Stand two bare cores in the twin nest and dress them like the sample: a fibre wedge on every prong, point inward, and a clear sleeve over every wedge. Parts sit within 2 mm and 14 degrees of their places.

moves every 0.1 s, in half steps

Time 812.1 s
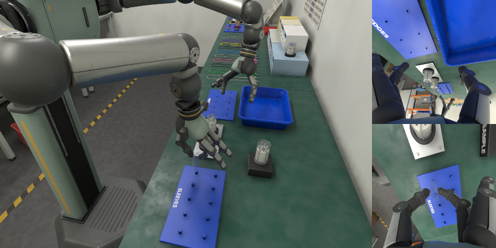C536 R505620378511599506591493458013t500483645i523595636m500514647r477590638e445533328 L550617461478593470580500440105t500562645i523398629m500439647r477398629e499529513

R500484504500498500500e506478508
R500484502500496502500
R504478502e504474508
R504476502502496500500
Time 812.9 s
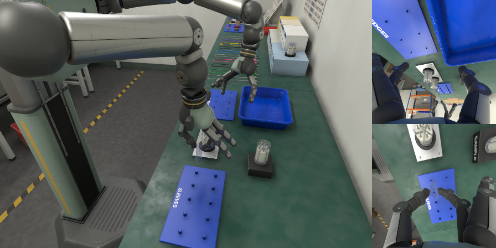C536 R508613380508599507593495465013t500483645i523595636m500514647r477590638e447523331 L550618461478593470580500440105t500562645i523398629m500439647r477398629e499529513

R508478504502492500500
R506478502500492500500e506484512
R504478502500494502500
R506478506500494502500e509478516
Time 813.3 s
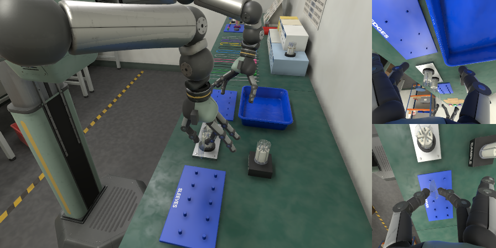C536 R510608380507599509595496470013t500483645i523595636m500514647r477590638e447520333 L550618461478593470580500440105t500562645i523398629m500439647r477398629e499529513

R510482506502492502500
R512484506502492500500e513484518
R512486508500490500500
R512486510500490500500
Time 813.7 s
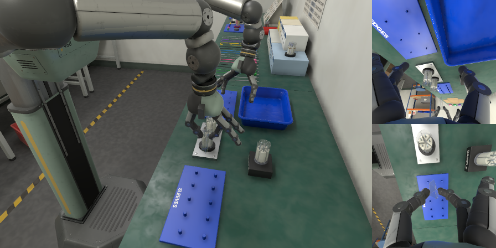C536 R513605382506599510597496476013t500483645i523595636m500514647r477590638e449516336 L550617461478593470580500440105t500562645i523398629m500439647r477398629e499529513

R512486512502492502500
R514484511502492502500
R512486512502492502500
R508488510500492500500
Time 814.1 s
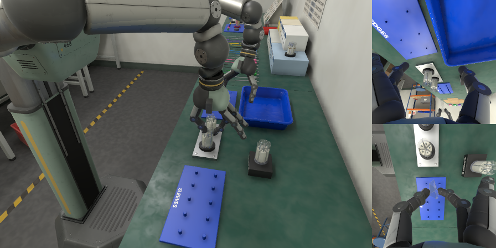C536 R516602384504599511598498482013t500483645i523595636m500514647r477590638e452515339 L550618461478593470580500440105t500562645i523398629m500439647r477398629e499529513

R506490506500494500500
hold
hold
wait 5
R498500498
